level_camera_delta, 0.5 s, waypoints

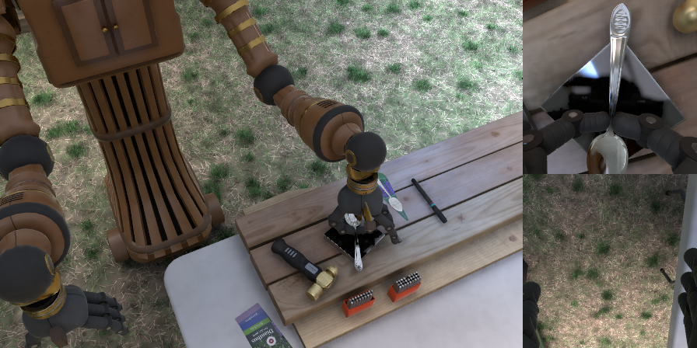R -317 800 278, 0 100 0, 91 0 42, 126, tips 0 -75 145, 23 74 147, 0 74 147, -23 74 147. L 209 896 540, 5 98 -17, -100 5 0, 1, tips 0 11 129, 23 -83 142, 0 -8 131, -23 -82 143. Camera 1713, 0 79 62, 100 0 0

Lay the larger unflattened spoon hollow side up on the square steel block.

R500500500 L500501500500500500518t500512500i500490495m500488499r500490494
